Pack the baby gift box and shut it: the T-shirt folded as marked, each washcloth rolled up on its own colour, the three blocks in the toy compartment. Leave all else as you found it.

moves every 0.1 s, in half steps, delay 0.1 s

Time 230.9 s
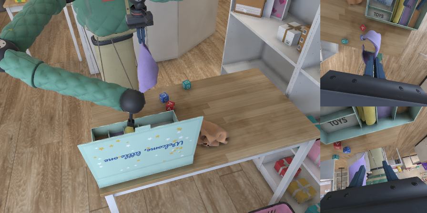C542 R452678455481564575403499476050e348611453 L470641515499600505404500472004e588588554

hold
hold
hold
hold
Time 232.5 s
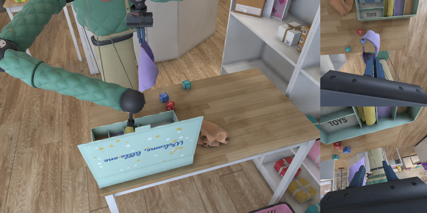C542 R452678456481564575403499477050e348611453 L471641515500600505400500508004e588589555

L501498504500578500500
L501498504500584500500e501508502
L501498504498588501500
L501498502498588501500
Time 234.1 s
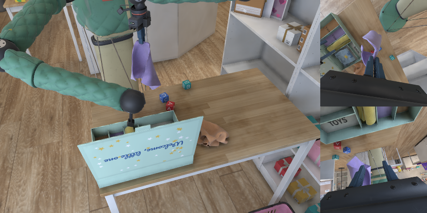C542 R452678455481564575403499476050e348611453 L470641514504600498547500588004e588595554

hold
hold
L501496504
L502496506
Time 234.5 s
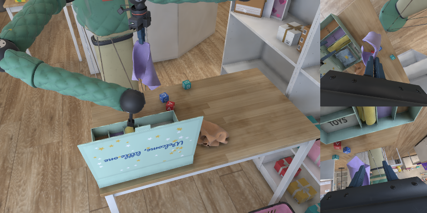C542 R452678455482564575403499476050e348611453 L470641514504600498548500588004e588595554

hold
L501498504500502500500
Le503502503
hold
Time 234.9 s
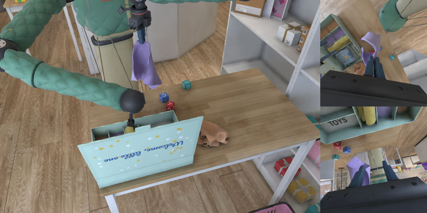C542 R452678455482564575403499476050e348611453 L471641514504600498548500588004e588595554

hold
hold
hold
hold
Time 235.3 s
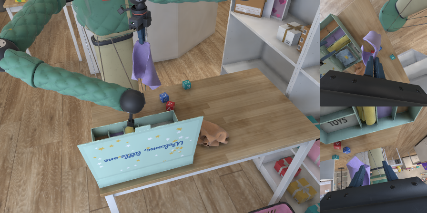C542 R452678455481564575403499476050e348610453 L471641514504600498548500588004e589594554

hold
hold
hold
hold
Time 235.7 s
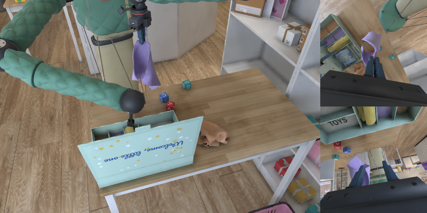C542 R452678455481564575403499476050e348610453 L471641514504600498548500588004e589594554

hold
hold
hold
hold
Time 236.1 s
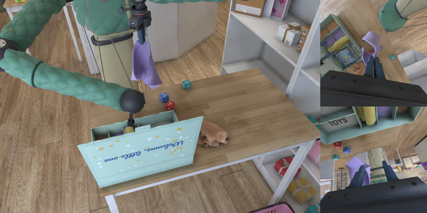C542 R452678455481564575403499476050e348610453 L471641514504600498548500588004e589594554

hold
hold
hold
hold
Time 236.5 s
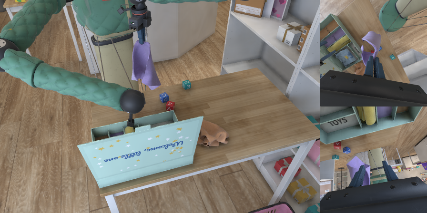C542 R452678455482564575403499476050e348610453 L471641514504600498548500588004e589594554

hold
hold
hold
hold
